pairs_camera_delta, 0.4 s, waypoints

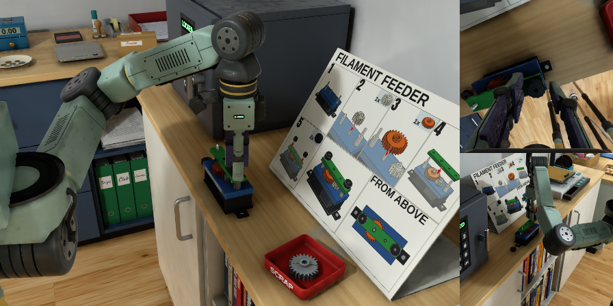R 14 22 847, 0 86 51, 3 51 -86, 38. Base. Camera 1405, 0 -87 -50

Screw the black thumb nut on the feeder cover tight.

position x=+0 y=+0 z=+0 rotation rx=-0.4 ry=-22.4 rz=-13.3 | base forward=+0 left=+0 turn_left=+0.0
